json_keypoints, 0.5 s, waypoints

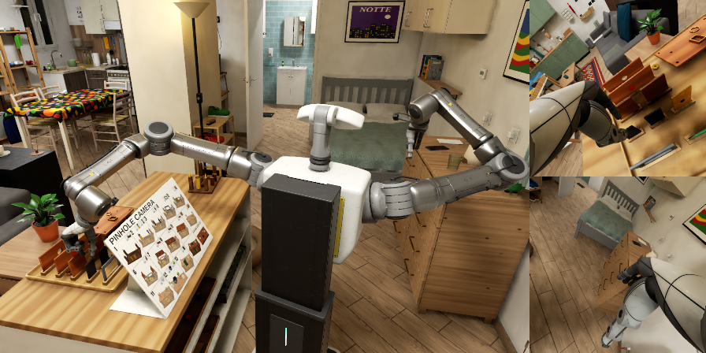R 546 -237 327, 0 0 -100, 100 0 0, 104, tips 9 -10 133, 25 112 135, 7 113 135, -11 113 131. L -341 662 111, 2 -7 -100, 25 -97 7, 11, tips 15 -31 135, 17 -70 136, 6 -47 81, -11 -43 72. Base. Camera -877 -261 808, 81 40 -42, 44 -90 0
{"right": {"points": [546.3, -237.3, 447.0, 484.2, -237.4, 327.1, 607.9, -237.4, 326.8], "thumb": [8.8, -10.0, 133.1], "index": [24.9, 112.2, 134.9], "middle": [6.5, 112.7, 135.3], "ring": [-11.4, 113.1, 131.4]}, "left": {"points": [-342.6, 670.2, 230.2, -336.6, 647.0, 111.6, -344.4, 676.6, 109.4], "thumb": [15.3, -31.3, 134.8], "index": [16.8, -69.7, 135.8], "middle": [6.5, -46.7, 80.5], "ring": [-10.6, -43.0, 71.5]}, "base": [0.0, 0.0, 0.000]}

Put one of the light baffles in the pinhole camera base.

{"right": {"points": [546.0, -237.3, 447.1, 484.0, -237.3, 327.1, 607.7, -237.2, 327.0]}, "left": {"points": [-342.4, 669.3, 195.4, -336.3, 645.8, 76.9, -344.4, 675.9, 74.6], "thumb": [15.2, -31.6, 134.7], "index": [16.7, -69.5, 135.8], "middle": [6.3, -46.9, 80.1], "ring": [-10.7, -43.0, 71.5]}, "base": [0.1, 0.0, 0.000]}
